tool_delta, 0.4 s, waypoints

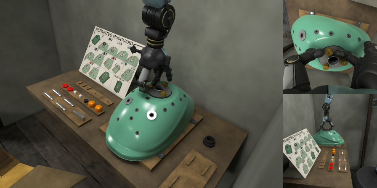R 66 426 667, 0 100 0, 56 0 83, 30, tips 0 -29 157, 30 110 169, 0 25 160, -30 110 168. Base. Camera 626, 4 57 82, 100 -7 0

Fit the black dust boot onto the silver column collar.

R501500496500500500498t500502500i500514489m500500500r500514489 B500500500
